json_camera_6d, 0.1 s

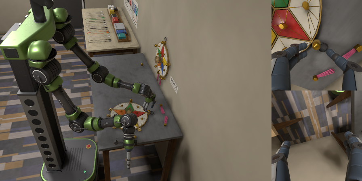R -43 378 1318, -4 76 64, -4 -65 76, 126, tips 0 -75 146, 12 74 147, -12 74 147. L 107 142 1782, -3 77 64, 75 -41 53, 46, tips 0 32 145, 12 -31 147, -12 -30 146. Base. Camera 2110, 4 -77 -64
{"right": {"position": [-0.043, 0.378, 1.318], "rotation": [-0.998, -0.008, -0.056, -0.038, -0.645, 0.763], "gripper": 0.126, "thumb": [0.000, -0.075, 0.146], "index": [0.012, 0.074, 0.147], "middle": [-0.012, 0.074, 0.147]}, "left": {"position": [0.107, 0.142, 1.782], "rotation": [-0.665, -0.496, 0.558, 0.746, -0.409, 0.525], "gripper": 0.046, "thumb": [0.000, 0.032, 0.145], "index": [0.012, -0.031, 0.147], "middle": [-0.012, -0.030, 0.146]}, "base": [0.000, 0.000, 0.000]}

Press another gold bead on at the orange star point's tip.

{"right": {"position": [-0.043, 0.378, 1.318], "rotation": [-0.998, -0.008, -0.056, -0.038, -0.645, 0.763], "gripper": 0.126, "thumb": [0.000, -0.075, 0.146], "index": [0.012, 0.074, 0.147], "middle": [-0.012, 0.074, 0.147]}, "left": {"position": [0.100, 0.126, 1.777], "rotation": [-0.675, -0.492, 0.550, 0.737, -0.416, 0.533], "gripper": 0.050, "thumb": [0.000, 0.034, 0.145], "index": [0.012, -0.033, 0.147], "middle": [-0.012, -0.032, 0.146]}, "base": [0.000, 0.000, 0.000]}
